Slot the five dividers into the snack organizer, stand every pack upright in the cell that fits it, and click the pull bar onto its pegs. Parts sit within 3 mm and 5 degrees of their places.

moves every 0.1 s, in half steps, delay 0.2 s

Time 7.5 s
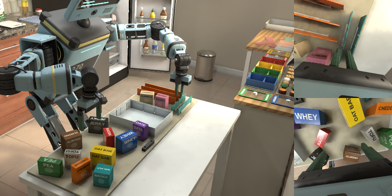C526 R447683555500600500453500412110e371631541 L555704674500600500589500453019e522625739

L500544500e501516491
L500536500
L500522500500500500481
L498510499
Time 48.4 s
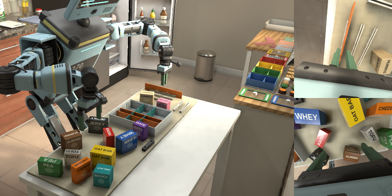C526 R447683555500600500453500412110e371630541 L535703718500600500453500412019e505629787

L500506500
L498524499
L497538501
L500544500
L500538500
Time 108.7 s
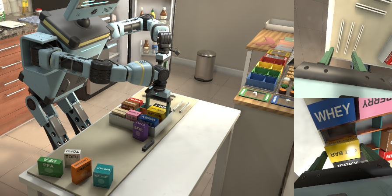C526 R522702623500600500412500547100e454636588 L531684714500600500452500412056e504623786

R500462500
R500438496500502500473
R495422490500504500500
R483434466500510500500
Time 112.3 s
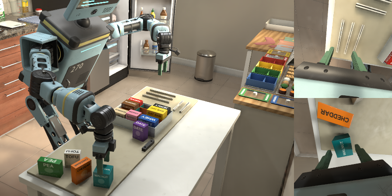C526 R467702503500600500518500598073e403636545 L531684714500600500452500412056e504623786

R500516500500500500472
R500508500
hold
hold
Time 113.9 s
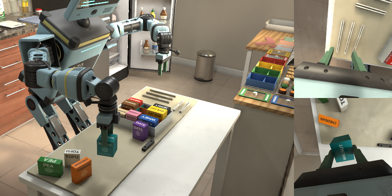C526 R471675519500600499521501598057e398624544 L531684714500600500452500412056e504623786

R535500618500508500500
R535500618500508500500
R535500618502508501500
R533500617502508501500e542492512
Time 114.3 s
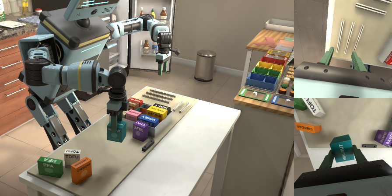C526 R478675544501600499527501596057e401622545 L531684714500600500452500412056e504623786

R535502618501508498500e549488516
R533504617501508498500e554490519
R531506616502508501500e560494525
R531510616502508501500e565496531
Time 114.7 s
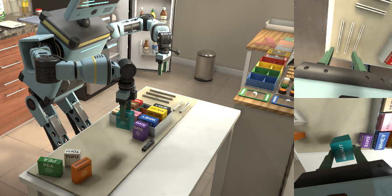C526 R485676569501600499533501594057e411620548 L531684714500600500452500412056e504623786

R534512616500508500500e567496537
R534512616500508500500e570496543
R534510616500508500500
R534512616501508498500
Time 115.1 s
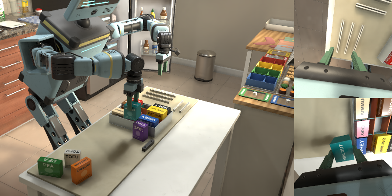C526 R492678595500600499539501592057e426619556 L531684714500600500452500412056e504623786

R532514614501508498500
R532510614500508500500
R530508606500508500500
R524508586
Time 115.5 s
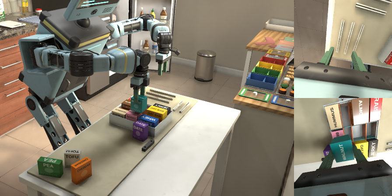C526 R499681620500600499545501590057e441620570 L531684714500600500452500412056e504623786

R516506557501502498500e530496542
R508502529
hold
hold
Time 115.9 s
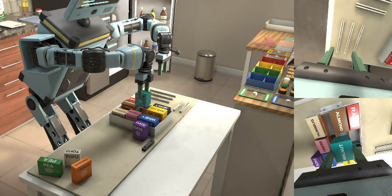C526 R503682633501600499547501588057e448620579 L531684714500600500452500412056e504623786

hold
R500516500
R499534502
R497546501
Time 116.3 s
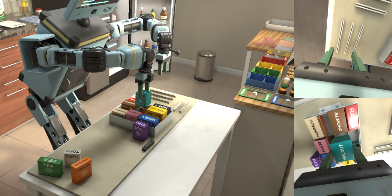C526 R503683633501600499547500588057e448620579 L531684714500600500452500412056e504622786

R498544499
R501538498
R503534499
R500540500
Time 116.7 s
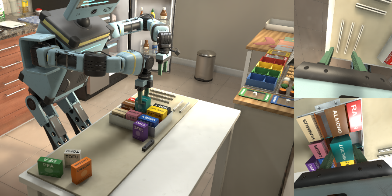C526 R503692633501600499547500588057e449625579 L531684714500600500452500412056e504622786

R500548500
R499544502
R500532500
R500516500
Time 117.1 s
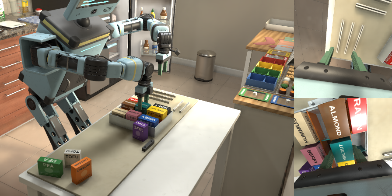C526 R503702633501600499547500588057e449630580 L531684714500600500452500412056e504622786

hold
hold
R500500500500500500515
R500500500500500500508
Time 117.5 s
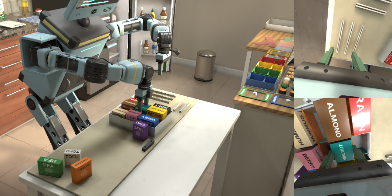C526 R503705633501600499547500588057e450632580 L531684714500600500452500412056e504622786

hold
hold
R500496500
R500474500
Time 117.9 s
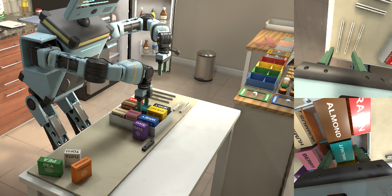C526 R503705633501600499547500588065e450632580 L531684714500600500452500412056e504622786

R499448497
R498430480500502500500
R496428457500504500490
R496448424500506500500
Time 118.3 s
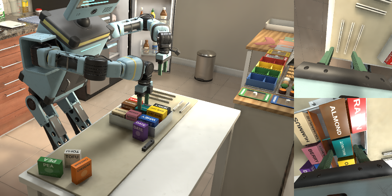C526 R503695632501600499547500588065e448627579 L531684714500600500452500412056e504622786

R495476398499508502500
R496500386501508503500
R495510384500506500500e452502449
R493520390500506500500e455506455
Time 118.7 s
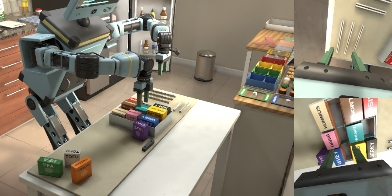C526 R502688615501600499551500586055e442624571 L531684714500600500452500412056e504622786

R496524396500508500500e461512464
R497522418
R498514442
R499508471
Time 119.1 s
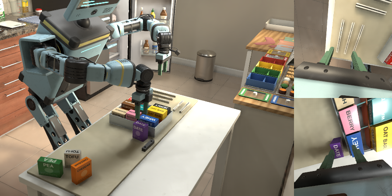C526 R501692592500600500555500583055e433626561 L531683714500600500452500412056e504623786

R501502491498502499500
hold
R499500502
R500504500
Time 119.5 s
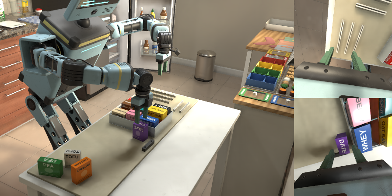C526 R501694586501600499556500583055e430627559 L531684714500600500452500412056e504623786

R500520500
R500538500
R500536500500502500500
R499526502
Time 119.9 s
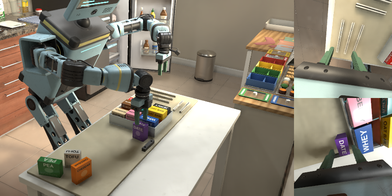C526 R501698586501600499556500583055e430629559 L531684714500600500452500412056e504623786

hold
R500504500
hold
R500500500500500500472
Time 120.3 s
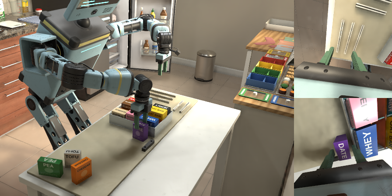C526 R501701586501600499557500582055e431631559 L531684714500600500452500412056e504623786

hold
hold
hold
R500486500
R500464500
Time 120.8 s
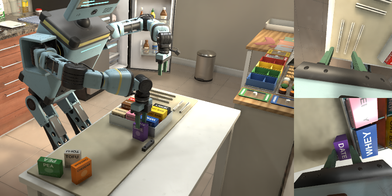C526 R501701586501600499557500582039e431631559 L531684714500600500452500412056e504623786

R502438501
R501420503
R500414514
R504420535502496501500e514456516
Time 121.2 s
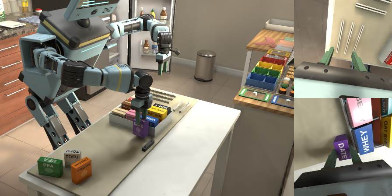C526 R501692587501600499557500582039e430625559 L531684714500600500452500412056e504623786

R510440563
R515466589499496502500
R516488607500494500500
R517496612500494500500
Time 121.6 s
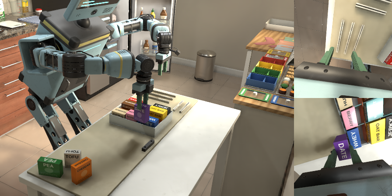C526 R502677597501600500555500583039e435618564 L531684714500600500452500412056e504623786

R516498611500494500500
R516500611500494500500
R517500609500494500500
R518502608501494498500
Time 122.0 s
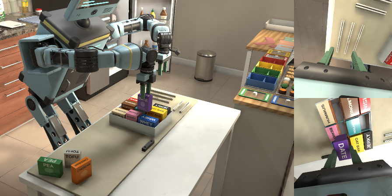C526 R505676618500600499552501586039e443618573 L531684714500600500452500412056e504623786

R514506591501494498500e536496563
R510510567
R507508542500498500500
hold
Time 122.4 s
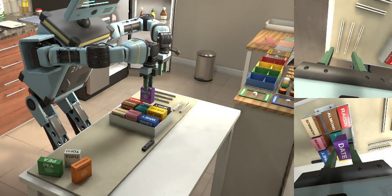C526 R509677640500600499548501588039e452618588 L531684714500600500452500412056e504623786

hold
R498500499
hold
R500510500
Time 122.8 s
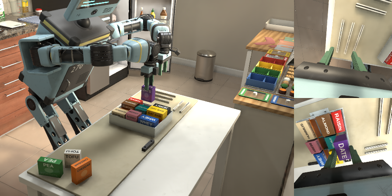C526 R510678645500600499547501588039e454618592 L531684714500600500452500412056e504623786

R503528499
R503540499
R500544500
R500542500
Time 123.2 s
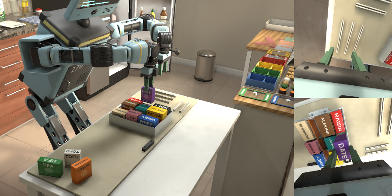C526 R510682645500600499547501588039e455621592 L531684714500600500452500412056e504623786

R500536500
R500536500
R498542499
R498544499
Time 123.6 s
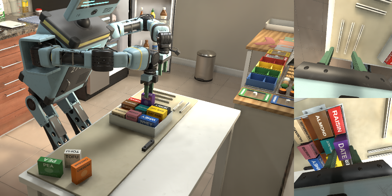C526 R510691645500600499547501588039e456625592 L531684714500600500452500412056e504623786

R499540502
R500526500
R500510500
hold
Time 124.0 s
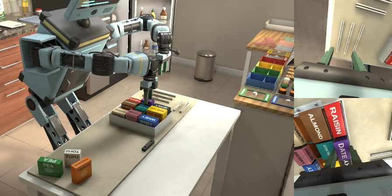C526 R510700645500600499547501588039e456630592 L531684714500600500452500412056e504623786

R500500500
hold
R500500500500500500514
R500500500500500500508
hold
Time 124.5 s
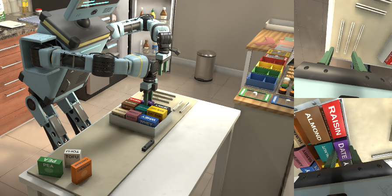C526 R510700645501600499547501588039e456630592 L531684714500600500452500412056e504623786

hold
hold
hold
R501486498
R499462497
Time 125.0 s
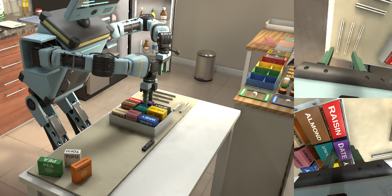C526 R510700645501600499547501588047e456630592 L531684714500600500452500412056e504623786

R489444484500504500540
R469440462500512500540
R452454437500518500540
R440482418502522501540
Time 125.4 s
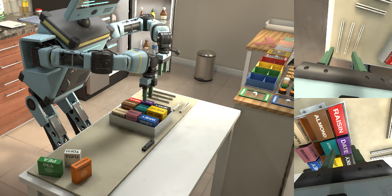C526 R507690641501600499551500586065e453624587 L531684715500600500452500412056e504623786

R434502409502524501529e436486413
R432508405499526502500
R429508406499526502500
R428510408501526503500
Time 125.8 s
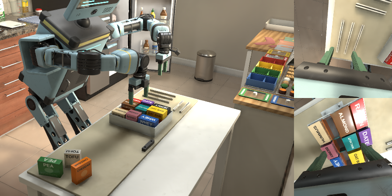C526 R495688625501600499563500578108e444621573 L531684714500600500452500412056e504623786

R431506407502526501500
R431506407500526500500
R431508407500524500500e403500444
R431508407500524500500
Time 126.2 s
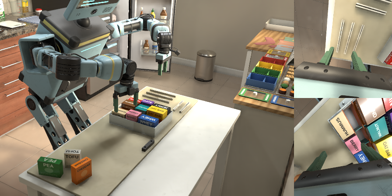C526 R478690602501600500579499562108e420621553 L531684714500600500452500412056e504622786

R433506407501526503500
R433506407499526502500
R431510407499524502500e393512475
R431508407500524500500e395510484
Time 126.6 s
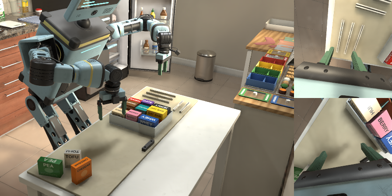C526 R463691582501600500589499546108e397623544 L531683714500600500452500412056e504623786

R432508405500526500500e397512492
R431508407499528502500
R433506407499528502500
R433506407499526502500
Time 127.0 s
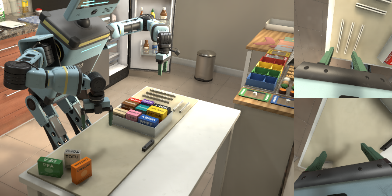C526 R450693564501600500595499530108e380625541 L531684714500600500452500412056e504623786

R432506405499524502500
R431508407500524500500
R430508409498526499500
R431506407497526501500
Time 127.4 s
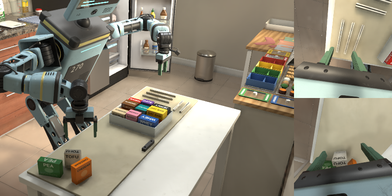C526 R434695541501600500600499509108e357630544 L531684714500600500452500412056e504623786

R433506407499524502500
R434508409500524500500
R443506422500522500500
R458504443500516500500
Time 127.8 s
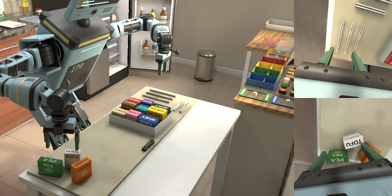C526 R419696521501600500599499490108e347633548 L531684714500600500452500412056e504623786

R475502468500510500500
R490500486
hold
hold
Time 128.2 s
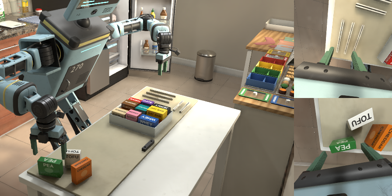C526 R413697513501600501598499481108e344633548 L531684714500600500452500412056e504623786

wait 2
R502516501
R502532504497500501500
R501536503
R500534500
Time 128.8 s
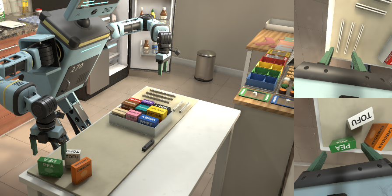C526 R413699513501600500598499481108e345633548 L531684714500600500452500412056e504623786

R500526500
R500516500500500500472
R500508500
hold
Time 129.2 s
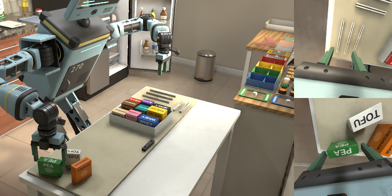C526 R413705513501600499598499481106e346634548 L531684714500600500452500412056e504623786

hold
R500496500
R500474500
R502446501
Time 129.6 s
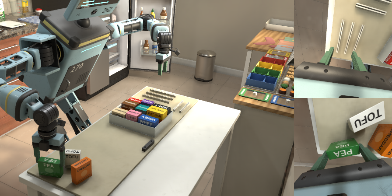C526 R413706513500600499598500481092e346634548 L531684714500600500452500412056e504623786

R503422502
R507412507
R524416522
R545432542502504501500
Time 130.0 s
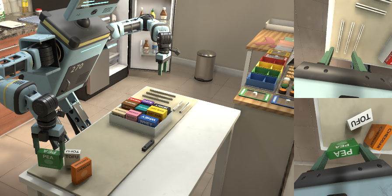C526 R414691514501600499598499481092e344633549 L531684714500600500452500412056e504623786

R567458563502506501500
R580484576500506500500
R585498579500508500500
R586502582500508500500
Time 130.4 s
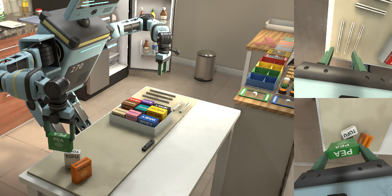C526 R427681526500600499598499478092e352631546 L531684714500600500452500412056e504623786

R587500583500508500500
R587500583501508498500
R586498582501506498500
R586498582500506500500
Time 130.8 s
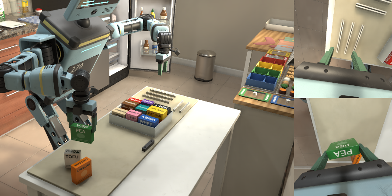C526 R445681544500600499596499472092e368629542 L531684714500600500452500412056e504623786

R586498582500506500500
R586500582501506498500
R586500582501508498500
R586498582500508500500
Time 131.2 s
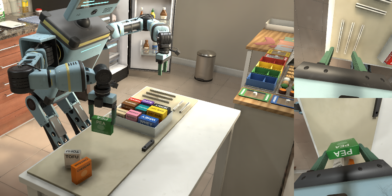C526 R464681562500600499595499467092e389629542 L531684714500600500452500412056e504623786

R586498582500506500500
R586500582500506500500e603424543
R586500582501506498500e600408555 Le500500500
R589494579499508497500
